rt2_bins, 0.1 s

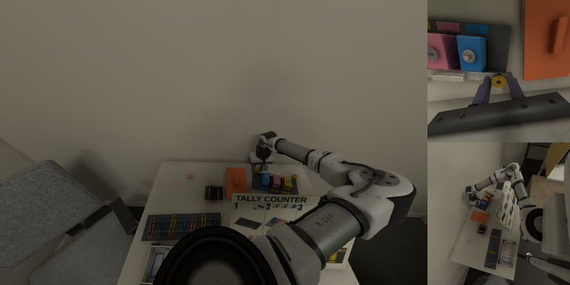R 705 -224 39, 0 0 -100, -8 100 0, 34. Base. Camera 251 2 695, 71 2 -71, 2 -100 0

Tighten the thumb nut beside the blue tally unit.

0 128 128 128 128 128 128 254 128 128 128
